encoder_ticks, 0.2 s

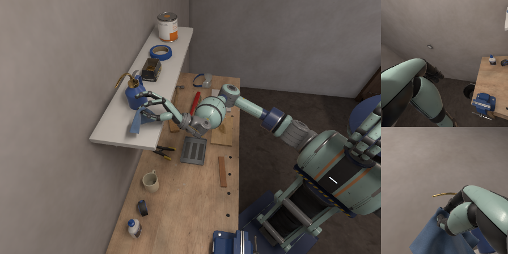R joints 119 73 -102 104 -14 -70 129, 622 -524 625, 95 -31 -1, -18 -58 79, 17, tips 26 54 117, 21 66 127, 4 106 125, -13 107 121. L joints 170 -8 -105 31 131 -115 43, 313 -32 790, 0 0 -100, -100 0 0, 96, tips 15 12 123, 21 -106 124, 4 -106 125, -13 -107 122. Torso joints 491. Camera 784 -28 1144, -38 -52 -76, -81 59 0
3403,2874,890,3228,1890,1250,3519,17,26,54,117,21,66,127,4,106,125,-13,107,121,3986,1959,852,2403,3534,734,2533,96,15,12,123,21,-106,124,4,-106,125,-13,-107,122,491

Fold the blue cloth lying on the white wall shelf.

3418,2851,911,3188,1930,1281,3493,2,27,62,113,22,59,126,4,106,125,-13,106,122,3986,1960,851,2405,3534,735,2534,96,15,12,123,21,-106,124,4,-106,125,-13,-107,122,491
